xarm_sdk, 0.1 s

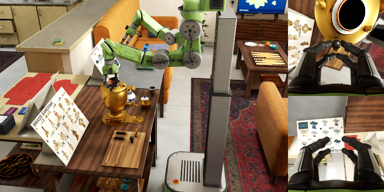R 608 -421 351, 52 -3 -85, 5 100 0, 30, tips 18 -23 147, 18 23 147, -18 23 147, -18 -23 146. L 563 189 291, 1 -1 -100, -92 -40 -1, 18, tips 19 17 147, 18 -17 147, -18 -6 143, -18 6 143. Base. Camera 106 1730 1111, 14 -86 -49, -99 -15 -2
right.set_servo_cartesian([607.9, -420.9, 351.0, 180.0, 31.4, 177.2])
right.set_gripper_position(200)
right.move_thumb(18.4, -22.9, 146.6)
right.move_index(18.4, 22.7, 146.7)
right.move_middle(-18.4, 23.3, 146.6)
right.move_ring(-18.4, -23.2, 146.5)
left.set_servo_cartesian([563.2, 188.8, 290.7, -179.7, -0.8, -66.6])
left.set_gripper_position(123)
left.move_thumb(19.0, 17.2, 146.7)
left.move_index(18.4, -17.0, 146.5)
left.move_middle(-18.4, -6.1, 142.7)
left.move_ring(-18.4, 6.5, 142.6)
base.move(0.0, 0.0, 0.0)

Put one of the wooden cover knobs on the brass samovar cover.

right.set_servo_cartesian([608.0, -420.7, 351.0, 180.1, 31.4, 177.3])
right.set_gripper_position(199)
right.move_thumb(18.3, -22.2, 146.7)
right.move_index(18.4, 22.9, 146.7)
right.move_middle(-18.4, 23.9, 146.8)
right.move_ring(-18.4, -23.2, 146.4)
left.set_servo_cartesian([571.3, 190.9, 290.0, -179.6, -0.4, -94.9])
left.set_gripper_position(23)
left.move_thumb(18.1, 6.2, 141.7)
left.move_index(18.4, -2.0, 140.5)
left.move_middle(-18.4, -2.3, 140.1)
left.move_ring(-18.4, 3.5, 140.6)
base.move(0.0, 0.2, 0.0)
